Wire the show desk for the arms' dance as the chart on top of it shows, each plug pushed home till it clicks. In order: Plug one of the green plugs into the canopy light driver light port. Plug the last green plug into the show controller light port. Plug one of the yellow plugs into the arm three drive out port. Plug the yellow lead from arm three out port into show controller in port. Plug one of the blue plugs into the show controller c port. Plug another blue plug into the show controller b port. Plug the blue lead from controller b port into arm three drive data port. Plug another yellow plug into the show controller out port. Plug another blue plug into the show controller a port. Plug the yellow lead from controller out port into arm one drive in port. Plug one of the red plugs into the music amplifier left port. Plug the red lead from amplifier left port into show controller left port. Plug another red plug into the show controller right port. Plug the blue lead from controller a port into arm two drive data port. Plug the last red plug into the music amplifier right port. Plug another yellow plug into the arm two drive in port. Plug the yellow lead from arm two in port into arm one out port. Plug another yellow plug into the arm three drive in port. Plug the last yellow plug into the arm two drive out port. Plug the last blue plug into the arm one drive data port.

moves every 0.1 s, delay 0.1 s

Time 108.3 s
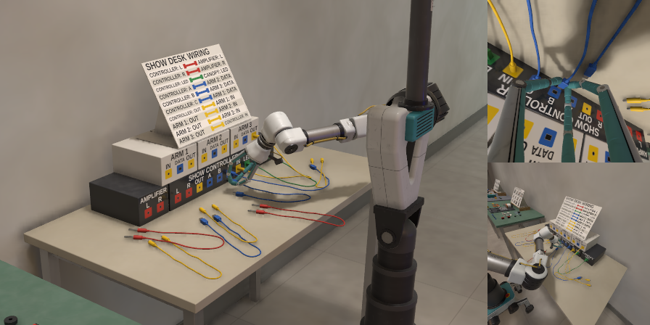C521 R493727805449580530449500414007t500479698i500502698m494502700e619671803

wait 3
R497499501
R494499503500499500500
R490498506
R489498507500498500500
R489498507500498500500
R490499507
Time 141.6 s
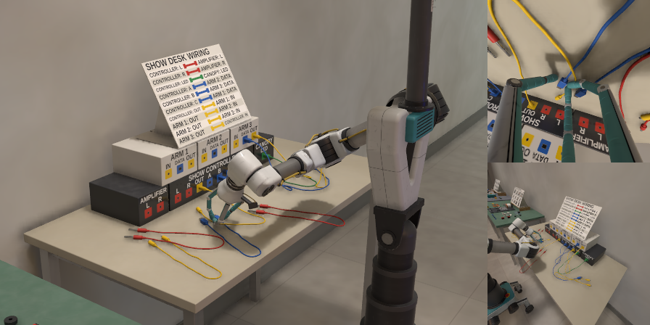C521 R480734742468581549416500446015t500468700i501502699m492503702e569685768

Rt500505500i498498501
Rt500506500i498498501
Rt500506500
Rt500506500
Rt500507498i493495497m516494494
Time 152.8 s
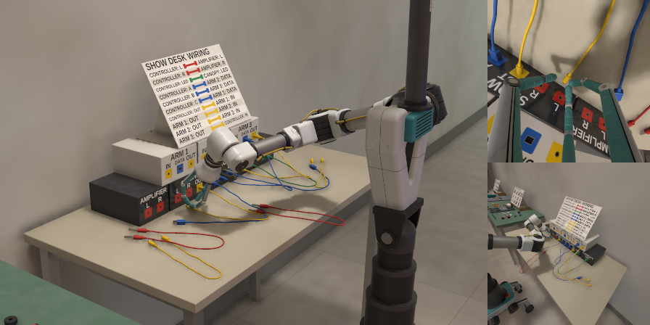C521 R459731763463585536444510418020t500465699i506503700m494503700e567668779

R500513498
R501510499
R501506500
Ri504503502
R500504501i508504504
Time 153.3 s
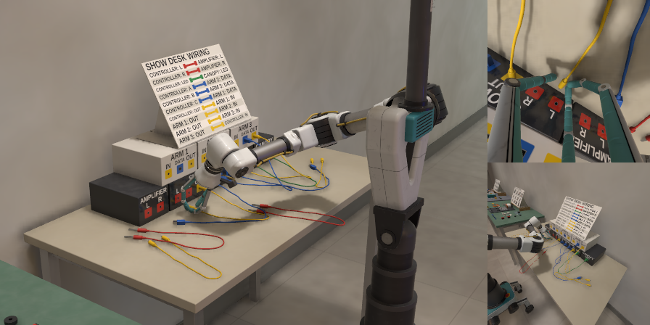C521 R459735763462585536443510418018t500465699i502502697m492504700e567671778

Ri510505504
Ri511505505
Ri512506505
Rt500505500i500500502m506498499
hold
Rt500505500
Rt500505500
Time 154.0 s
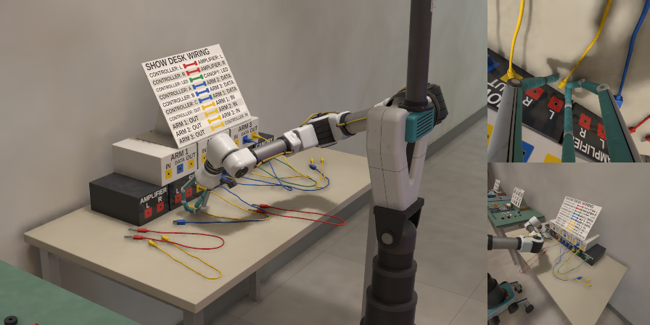C521 R459735762462585536443510418013t500470699i500500698m492503701e567671778

Rt500505500
R501504501t500505500
R501505501t500505500
R501506501t500505500
Rt500505500
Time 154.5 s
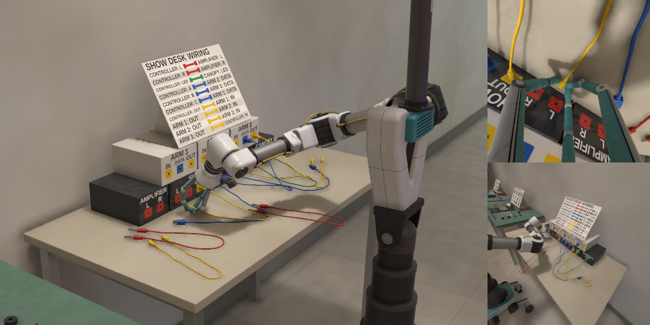C521 R459735763462585537443510418009t500476700i500500698m492503701e567671778

Rt500505499i497498499m511495496
Rt500516495i483490492m525487488
Rt500527490i471483483m537480479
Rt500529488i467481479m540479475
R501504499t500528489
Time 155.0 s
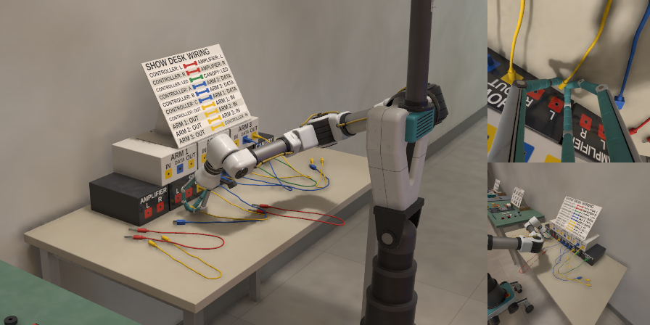C521 R459735763462585537443510418006t500481698i498500697m492500700e567671777

R501500500
R501493500500500499500m541481476
R502483498
R504472495500499500500
R504461489501498500500t500519494i477485487m533485483e498482507
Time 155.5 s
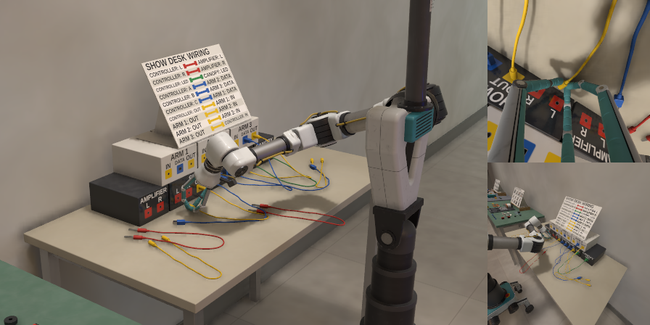C521 R459733763463585537444511418006t500481697i498501697m492500700e567670778

R501455482501496500500t500517495i479486488m531486484
R497450476501494500500
R494449472501493500500
R493451473501494500500
R492456476501495500500
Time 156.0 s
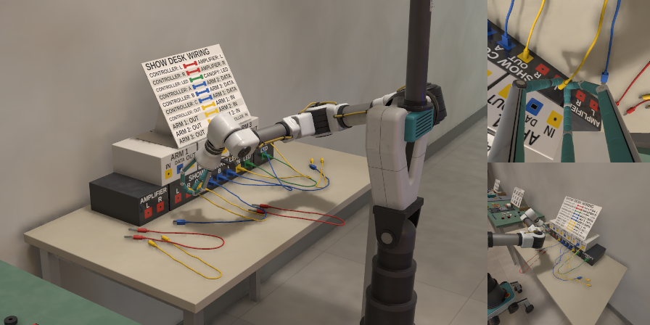C521 R458712754459585535450511414006t500481698i498500697m492500700e563661779

R492466482501496500500
R491477488
R493488495500499500500
R495494498
hold
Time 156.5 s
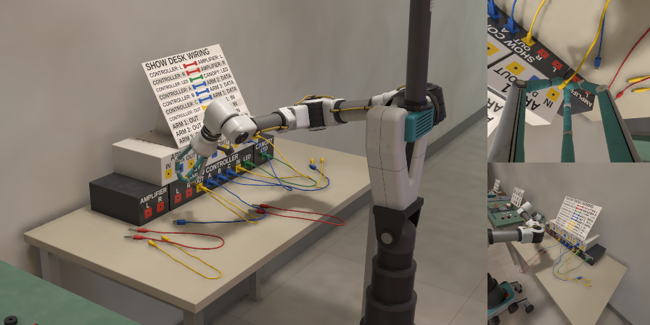C521 R455703750458584534453512413006t500481698i498500697m492500700e559656776

hold
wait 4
R497499500
R493499503
R489499505499499500500
R487499507499499499500
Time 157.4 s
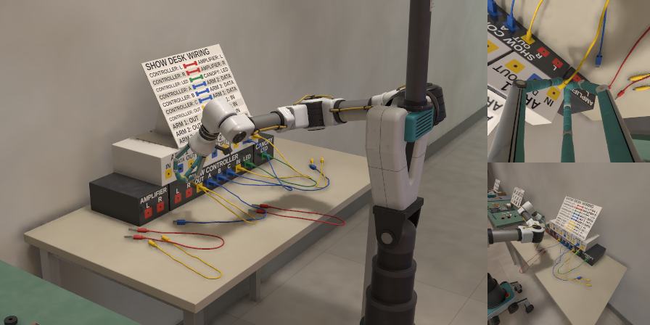C521 R453703750458584534453511413006t500481698i498500697m492500700e559656776

R487499507
R488499507
R490499505
R492499504500499500500
R494499503
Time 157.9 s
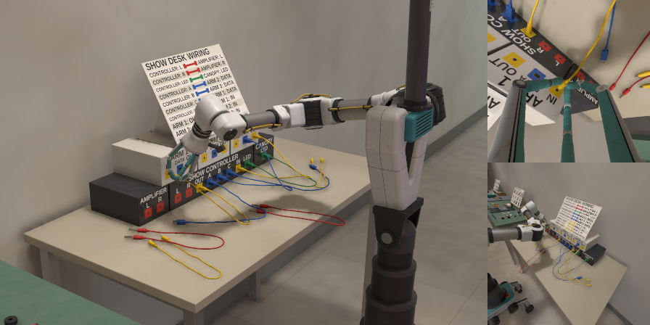C521 R448703754459585532454511412006t500481698i498500697m492500700e557655774

R495498503
R495498502
R495498502
R495499502
R495499503t500521493i475484486m534484482
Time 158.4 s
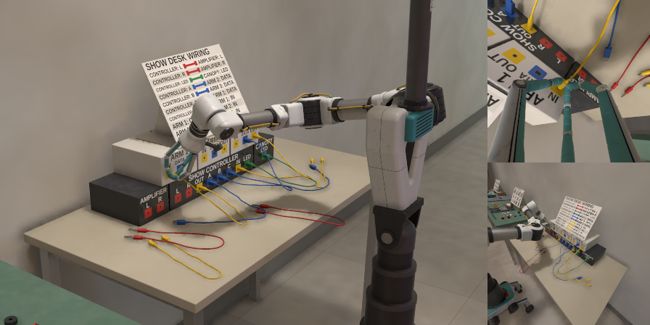C521 R446703755459585532454511412006t500481698i499500697m492500700e556654773

R494499503t500524492i472482483m538482479
R494498504t500527490i468481480m541480476
R493498505
R492498505
R492498506t500525491
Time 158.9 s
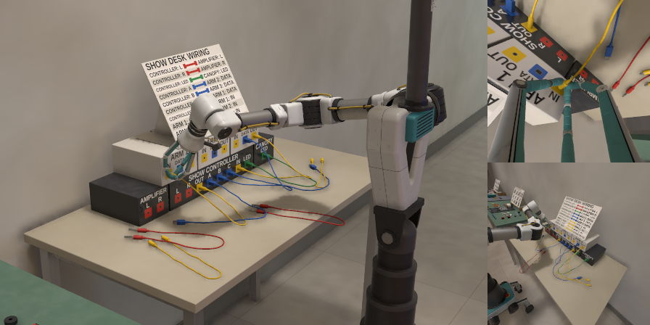C521 R445703755459586532454511412005t500482697i498501697m493501700e556654773

R491498507
R492498506
R491498506i468480480
Rt500526491
Rm539480476
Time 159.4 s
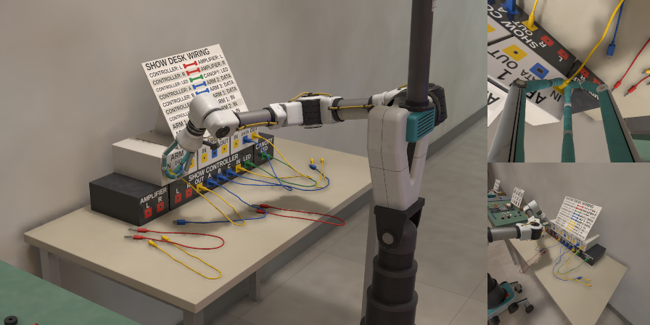C521 R444703756460586532454511412004t500482697i500501697m494501700e555653772

R492499505
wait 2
R495500503e501497503
R498500501
R500500499
R502500498
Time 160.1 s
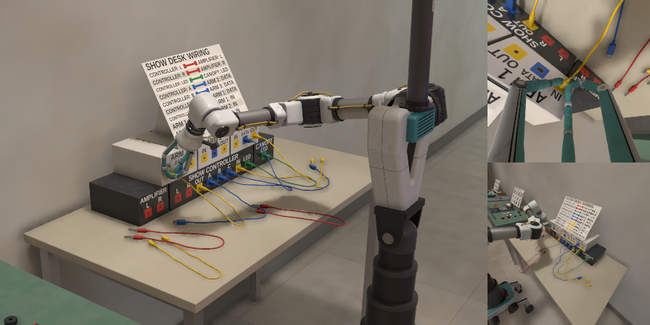C521 R444703756459586532454511412003t500482697i501501698m495501700e555653773

hold
hold
hold
R500500499500500500500t500495500i497498499m507498497
Rt500489500i505502502m500502499
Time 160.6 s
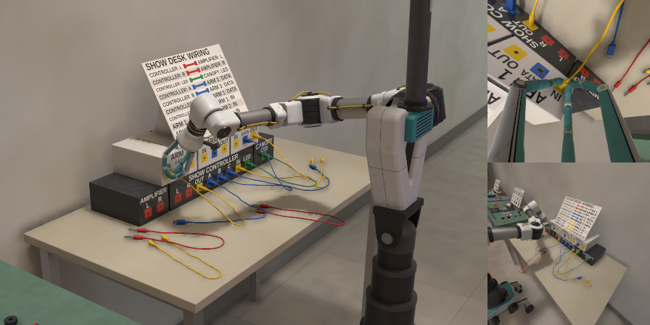C521 R445703756459585532454511412004t500482697i501501698m495501700e556653773

Rt500490500m500502499
R501499499t500488500
Rt500492501
Rt500496502
hold
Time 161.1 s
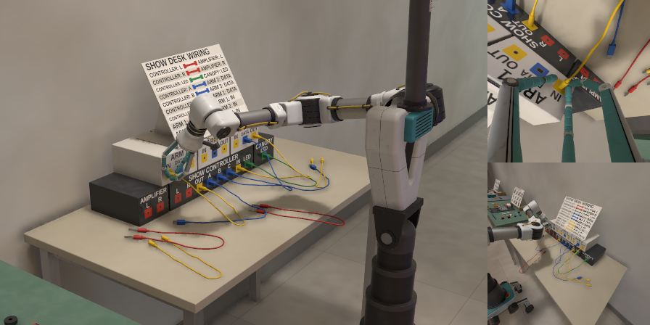C521 R444703756459585532454511412020t500464698i506503700m494503700e556653773

R501499499
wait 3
R505493494i499500500
R510487490
R514480485
R516478484
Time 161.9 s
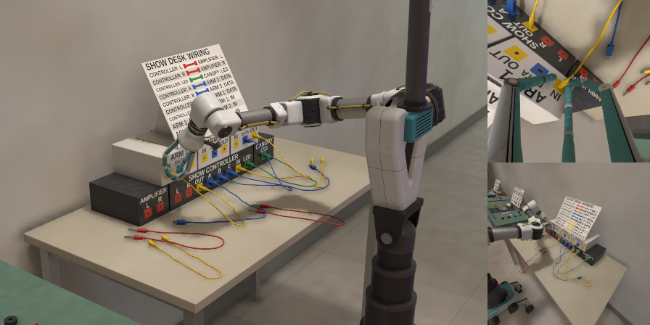C521 R446701755459585532454511412019t500465699i506503700m494503700e556652774

R512483487
hold
hold
hold
hold
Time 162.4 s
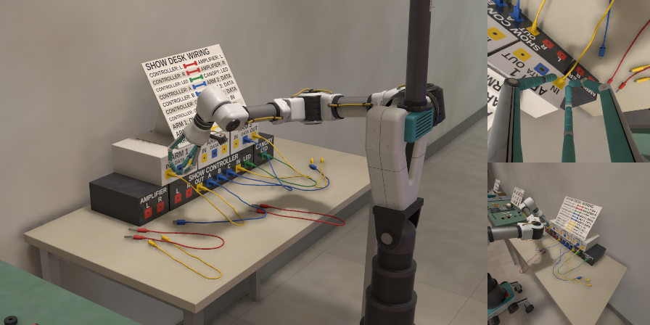C521 R450696751459585532454511412019t500465699i506503700m494503700e557651775

hold
B498503500
B494514500
B488529500
B482543500
B478551500
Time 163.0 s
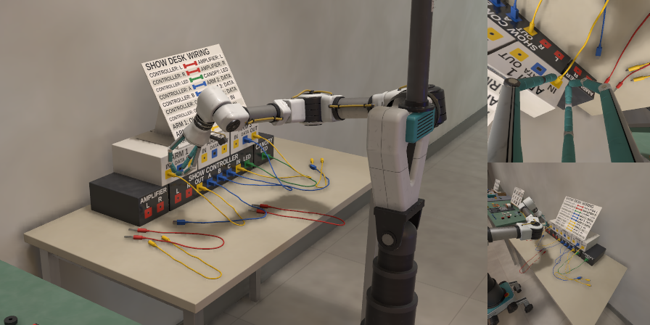C521 R450696747458585531454510412019t500465699i506503700m494503700e555651769

B477553500
B479548500
B482538500
B488525500
hold
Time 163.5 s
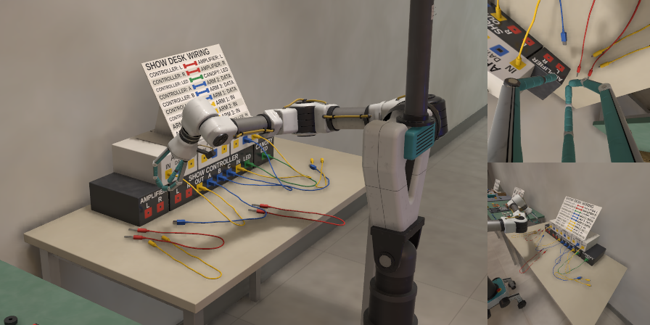C521 R442696717459585533454512412019t500465699i506503700m494503700e549651742

hold
hold
hold
hold
hold
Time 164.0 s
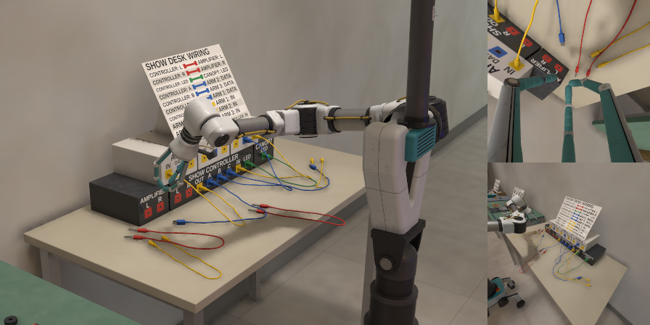C521 R444696718459585532454511412019t500465699i506503700m494503700e550651741

hold
hold
hold
hold
R500500499
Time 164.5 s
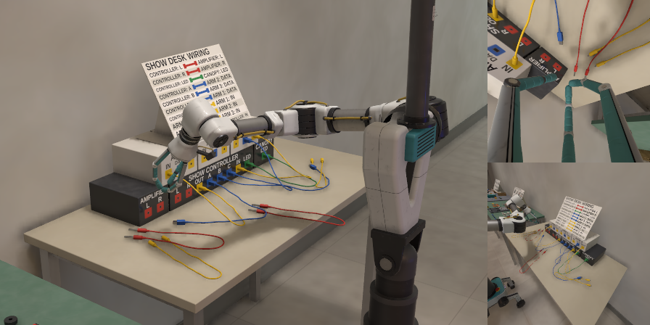C521 R443696716459585532454511412019t500465699i506503700m494503700e549651740

R497505499
R493512500
R489521502500498500500
R485527504500495500500
R483533506500490500500
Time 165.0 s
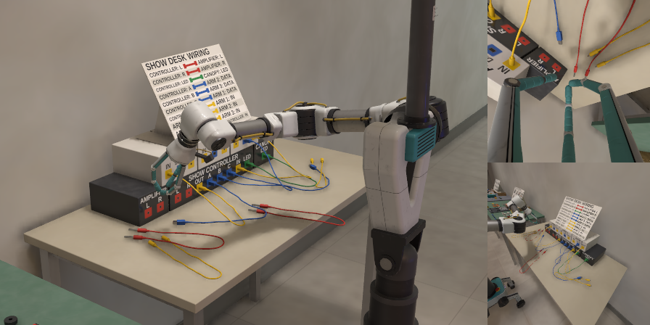C521 R441699717459585532455511412019t500465699i506503700m494503700e549652739

R481536506500485501500
R481537507500481501500
R481536507500479501500
R482534507500480501500
R483532506500482501500
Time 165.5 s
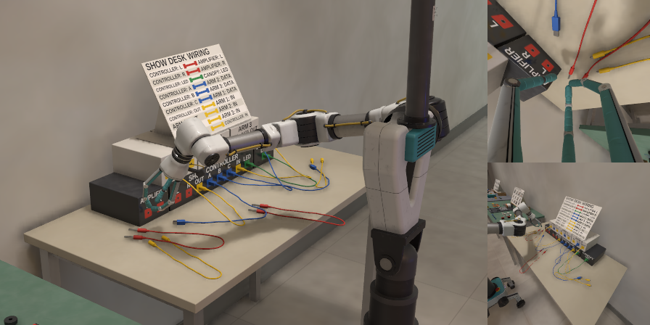C521 R432715719453586521476511403019t500465699i506503700m494503700e551659739

R485527504500487501500
R488521503500491501500
R493512501
R497506500
hold
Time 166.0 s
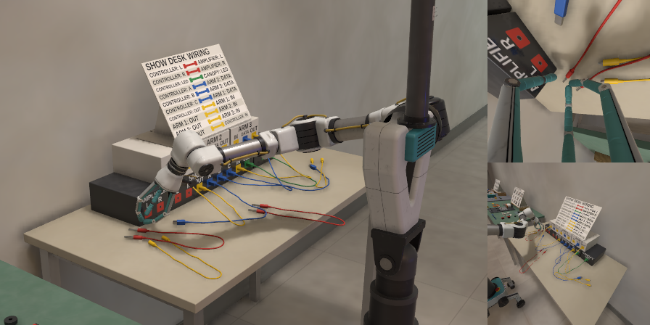C521 R427725721449585514491510401019t500465699i506503700m494503700e551661738

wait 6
R500499498
hold
hold
R500504498
R500510498500501500500
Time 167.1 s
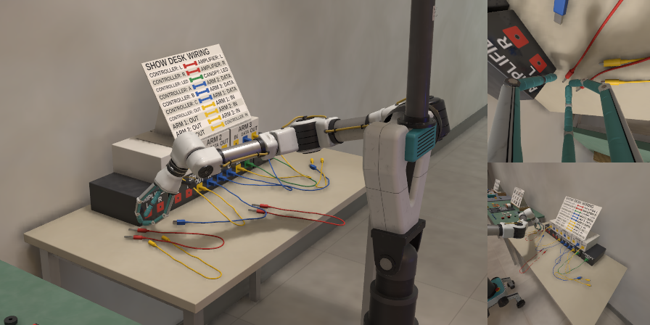C521 R426725721449585513491510401019t500465699i506503700m494503700e551662738

R500516497
R500519497500502499500
R500518497
R500516498
R500513499
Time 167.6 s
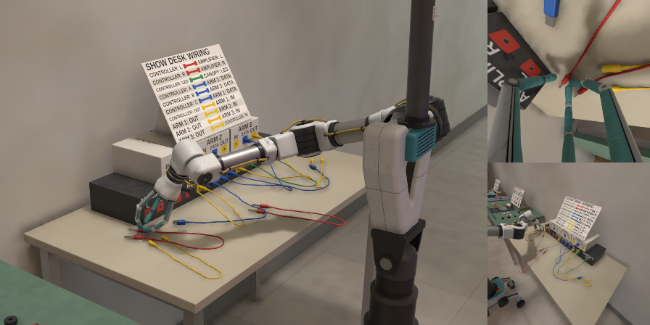C521 R426732720450586514490510401019t500465699i506503700m494503700e551665736

R500509499
R501506499i502501501
R500505500i505502502
Ri509504503
Ri512506505
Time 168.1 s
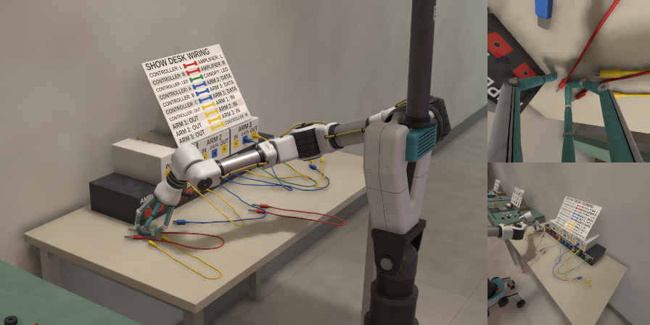C521 R426735720450585514490510401018t500465699i502502698m492503700e551666734

R500504500i514506505
Ri514506505
Rt500504501i499499502m506498500
Ri499499502
Rt500505500m505498499
Rt500506499
Rt500506499
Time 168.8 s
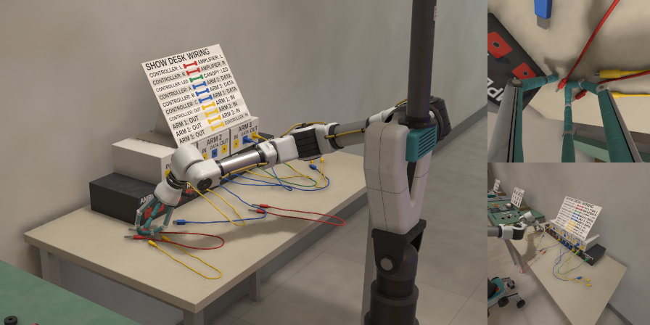C521 R426735720450585514490510401013t500470700i500500698m492502701e551666734

R500504501t500505500
R501505501t500504500
R501506500t500504500
R501506500t500509497i490494495m518492492
Rt500520493i477487487m531484484
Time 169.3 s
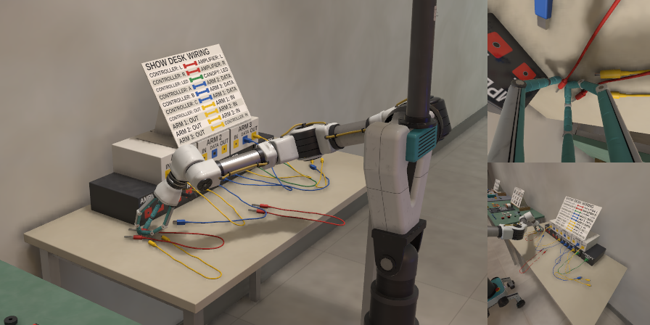C521 R426735720450585514490511401009t500476699i500500698m491503701e551667734

Rt500529489i467481479m542479475
Rt500527490
hold
R501504501
R501500501e499496501
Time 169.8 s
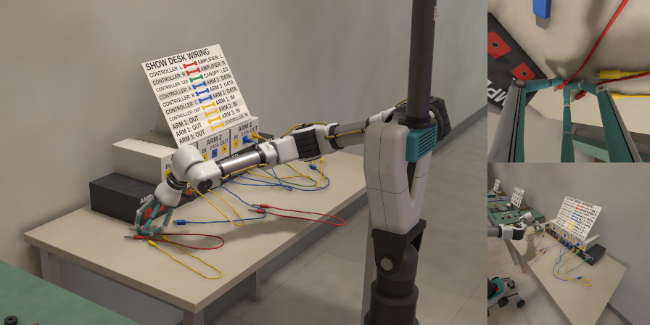C521 R426735720449585514490510401008t500481697i497500697m491500700e551667734

R501494501
R504488498500502500500
R509481493500504500500
R517478489501508500500t500517495i478485487m534486483
R524480488501513500500t500516495i479486488m532487484
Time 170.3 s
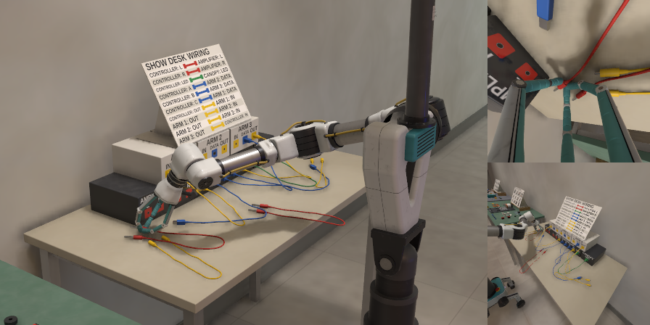C521 R427733720450585515488510401008t500481697i497500697m492500700e551665736

R526485495501518500500
R526490506501521501500t500516495
R522494517501521501500t500519494i476485486m535485482
R519497522501519501500t500516495i479487488m532487484
R513500522500514500500
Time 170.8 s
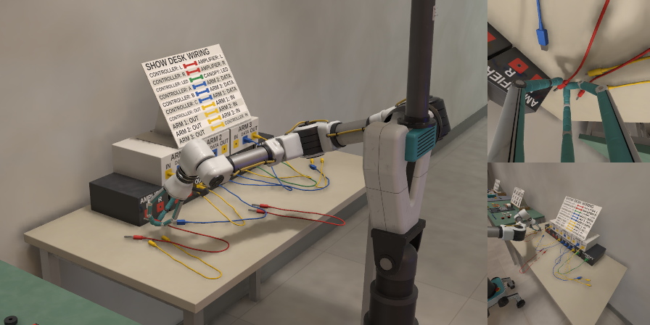C521 R438727722455585528463511408008t500480697i497500697m492500700e554667739

R506503518500509500500
R501504512
R499502506501502500500
hold
hold
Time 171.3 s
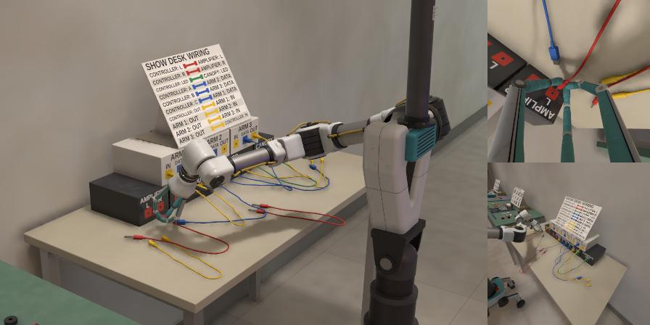C521 R440728728458584533453511412008t500480697i497500697m491500700e555667739

R500499499
hold
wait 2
R498499501499497500500
R495499503499495499500
R493499505499494499500
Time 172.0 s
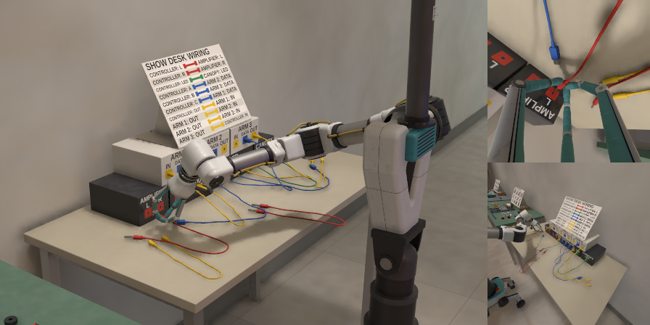C521 R439728729458585533454511412008t500480697i497500697m491500700e555667739

R493499504
R494499503
R495498503
R494498504
R494498503
